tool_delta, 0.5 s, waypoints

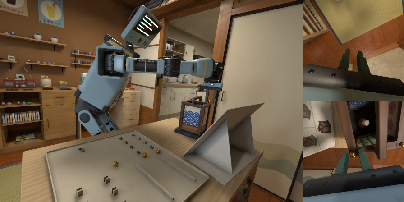R 391 140 873, 0 100 1, -81 0 59, 29. L 78 120 1528, 0 100 0, -3 0 100, 20. Base. Camera 360, 2 19 98, 100 -9 0

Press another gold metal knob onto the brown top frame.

R572497470500500484503 L500501500 B500500500
